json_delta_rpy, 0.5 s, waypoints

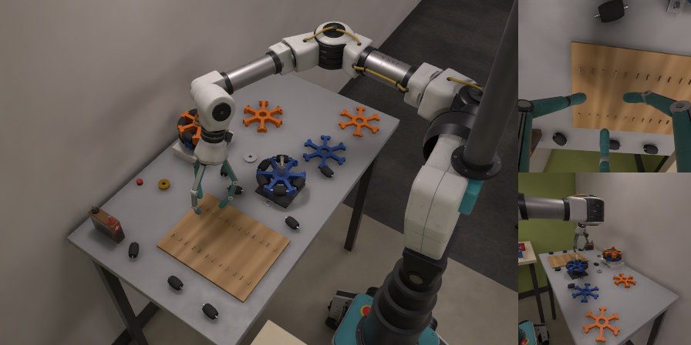R 556 147 892, -3 30 -95, -90 41 16, 64, tips 0 -38 199, 33 19 200, -33 19 199. Base. Camera 15 735 1931, 35 -55 -76, -84 -54 0

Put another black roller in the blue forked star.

{"arm": {"position": {"x": -43.5, "y": 188.6, "z": -38.0}, "rotation": {"roll": -2.2, "pitch": -0.7, "yaw": -13.0}, "grip": 0.37, "thumb": {"thumb_x": 0.0, "thumb_y": -0.2, "thumb_z": 0.0}, "index": {"index_x": 0.3, "index_y": 0.5, "index_z": 0.0}, "middle": {"middle_x": -0.3, "middle_y": 0.2, "middle_z": 0.0}}}
